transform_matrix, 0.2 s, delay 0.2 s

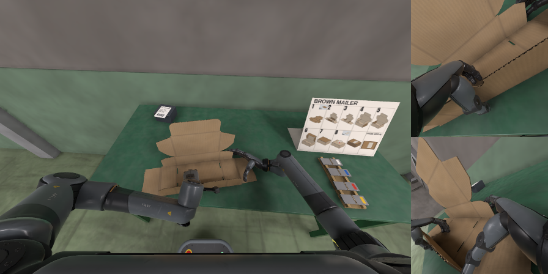R 480 -151 37, -32 88 -34, 93 36 5, 96, tips 17 -37 106, 32 129 106, 6 131 107, -21 131 104. L 389 50 19, -2 -1 -100, -98 -20 2, 61, tips 17 -8 123, 27 -85 124, 6 -87 124, -15 -78 121. Base. Head 0 49. Camera 127 0 667, 66 0 -75, 0 -100 0
right matrix: -0.171 0.932 -0.320 0.480 0.304 0.359 0.883 -0.151 0.937 0.054 -0.344 0.037; gripper: 0.096; thumb: 0.017 -0.037 0.106; index: 0.032 0.129 0.106; middle: 0.006 0.131 0.107; ring: -0.021 0.131 0.104
left matrix: 0.204 -0.979 -0.016 0.389 -0.979 -0.204 -0.007 0.050 0.003 0.017 -1.000 0.019; gripper: 0.061; thumb: 0.017 -0.008 0.123; index: 0.027 -0.085 0.124; middle: 0.006 -0.087 0.124; ring: -0.015 -0.078 0.121
base: 0.000 0.000 0.000
head: -0.002 0.852

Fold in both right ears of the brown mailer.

right matrix: -0.138 0.964 -0.226 0.462 0.321 0.259 0.911 -0.148 0.937 0.053 -0.345 0.037; index: 0.032 0.130 0.107
left matrix: 0.200 -0.978 -0.052 0.385 -0.980 -0.200 -0.011 0.050 0.000 0.053 -0.999 0.009; gripper: 0.058; thumb: 0.017 -0.009 0.123; index: 0.027 -0.082 0.125; middle: 0.006 -0.083 0.125; ring: -0.016 -0.078 0.121
head: -0.005 0.854
